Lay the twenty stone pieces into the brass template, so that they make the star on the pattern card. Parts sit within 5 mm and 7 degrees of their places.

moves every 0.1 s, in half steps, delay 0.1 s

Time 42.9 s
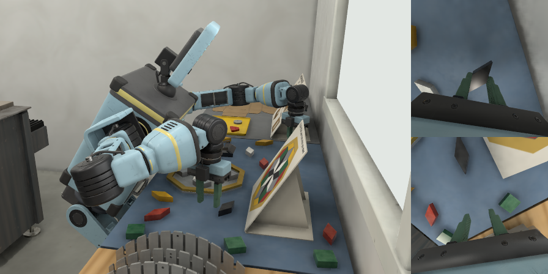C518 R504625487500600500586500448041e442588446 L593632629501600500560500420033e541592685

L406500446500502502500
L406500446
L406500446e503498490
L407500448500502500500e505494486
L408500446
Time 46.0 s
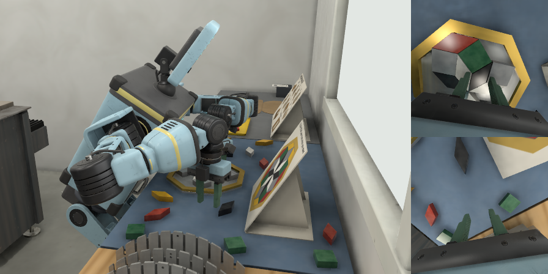C518 R504625487500600500586500448041e441587446 L514642584500600500556500417041e547596653

L500496500
L500480500
L504464500500500500511
L519470511500496500500
L540486524500490500500
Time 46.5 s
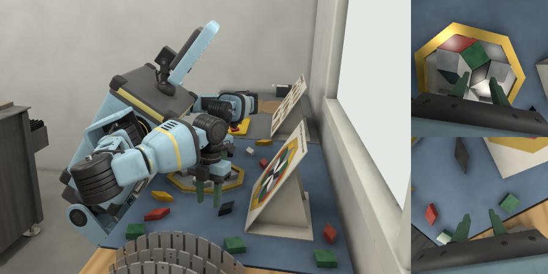C518 R504625487500600500586500448041e441587446 L515636584500600500556500417052e547593653

L562496538500484500500
L579500545500480500500
L585502551500476500500e489498575
L583502551500476500500
L585500551500478500500
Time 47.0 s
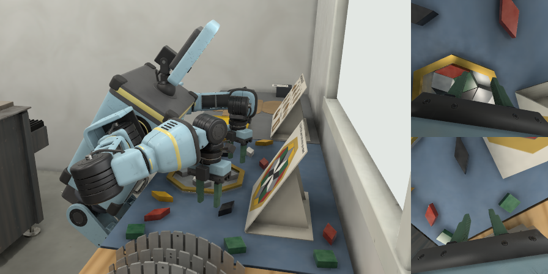C518 R505625487500600500586500448041e441587446 L534636595500600500570500429052e545593669

L587500551500478500500
L585500551500478498500
L583502551500478498500
L569512542500482500500
L552520531502486500500
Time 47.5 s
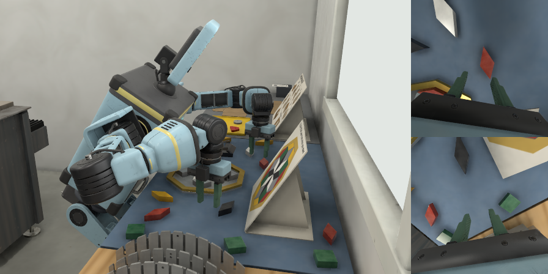C518 R504625487500600500586500448041e441587446 L557636609500600499583500445052e541594683

L527516516
L508504503500498498500
hold
hold
Re502510500 L500516500
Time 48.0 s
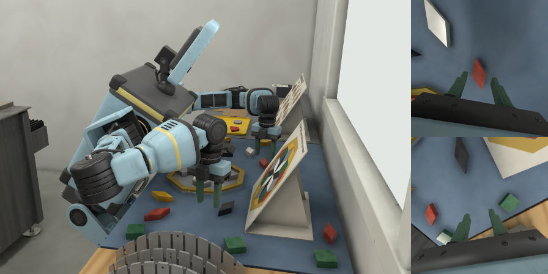C518 R504625487500600500586500448041e441586446 L562639612500600500586500448052e540596685

L500530500
L500530500
L500520500
L500516500
L502508500
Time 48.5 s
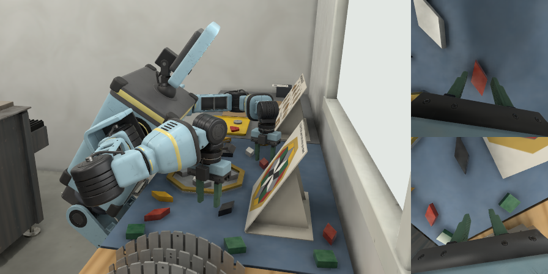C518 R504625487500600500586500448041e442588446 L562645612500600500586500448052e540600685

hold
hold
L500500500500500500460
L500500500500500500460
L500500500500500500460
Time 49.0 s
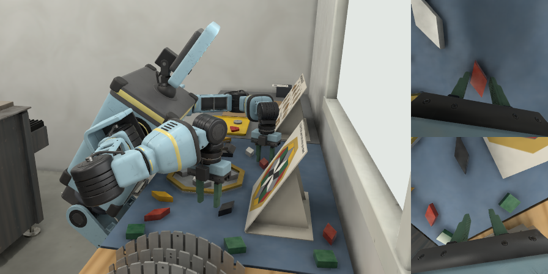C518 R504625487500600500586500448041e442588446 L563645612500600500586500448037e540600685

L500500500500500500490
L500494500500500500490
L500470500500500500490
L498444496500502500500
L485440483500514500500
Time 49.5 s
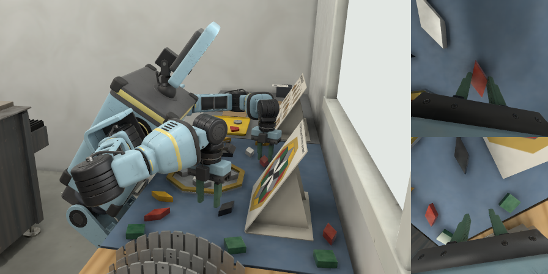C518 R505625487500600500586500448041e442588446 L563641612500600500586500448033e540599685

L470450468500528500500
L457470451500534500500
L446488439500536500500e515488453
L442496433500536500500e515488447
L442498431500536500500
